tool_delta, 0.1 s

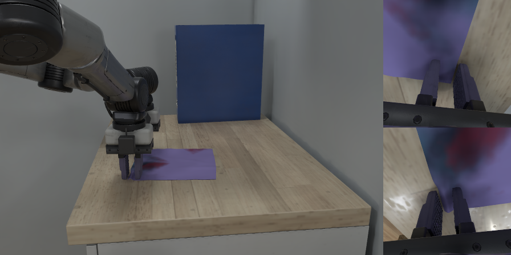R -135 321 752, 0 100 0, 100 0 -1, 18. L -133 321 913, 0 100 0, -100 0 1, 22. Base. Camera 434, 0 28 96, 100 1 0

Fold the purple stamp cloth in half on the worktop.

R499504502500500500482 L501496502499500500479 B500500500
